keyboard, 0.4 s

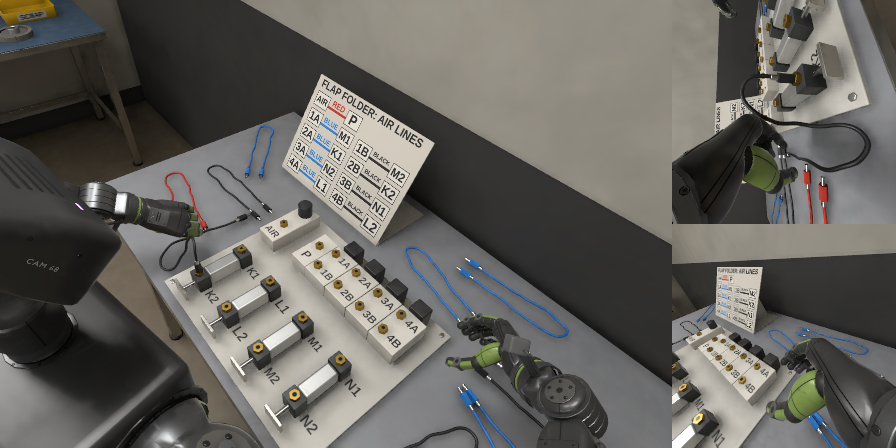R 254 668 376, -60 73 33, 47 -1 88, 60, tips 15 10 125, 21 84 125, 4 85 125, -12 85 122, -28 87 110. L -312 762 715, 18 76 62, -96 0 27, 18, tips 15 -24 124, 15 -72 126, 6 -43 71, -10 -40 64, -22 -40 56. Base. Camera 826, 4 71 70, 100 -6 0

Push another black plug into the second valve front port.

L> z5 thumb 0 -1 0 index -1 0 -1 middle 0 0 3 little 0 0 1
